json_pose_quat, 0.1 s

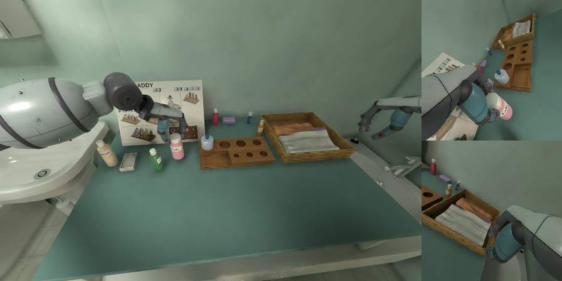R 616 -638 188, 5 0 -100, 100 0 5, 26, tips 22 35 153, 30 81 154, 6 82 155. L 723 90 132, 0 0 -100, -64 76 0, 39, tips 21 -26 153, 30 -87 155, 6 -84 155. Base. Head -6 41. Camera 239 -8 528, 75 -7 -66, -10 -100 0
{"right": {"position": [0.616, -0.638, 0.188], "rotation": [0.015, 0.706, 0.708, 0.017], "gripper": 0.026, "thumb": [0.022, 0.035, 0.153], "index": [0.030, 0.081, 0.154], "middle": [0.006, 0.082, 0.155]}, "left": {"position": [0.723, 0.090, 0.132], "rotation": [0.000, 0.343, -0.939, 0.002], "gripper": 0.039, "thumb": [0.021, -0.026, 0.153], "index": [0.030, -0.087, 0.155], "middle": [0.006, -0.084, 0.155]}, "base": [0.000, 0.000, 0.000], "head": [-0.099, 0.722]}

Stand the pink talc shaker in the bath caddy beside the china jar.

{"right": {"gripper": 0.027, "thumb": [0.021, 0.034, 0.153]}, "left": {"position": [0.716, 0.081, 0.148], "rotation": [0.000, 0.352, -0.936, 0.002], "gripper": 0.024, "thumb": [0.022, -0.042, 0.150], "index": [0.030, -0.077, 0.153], "middle": [0.006, -0.079, 0.153]}}
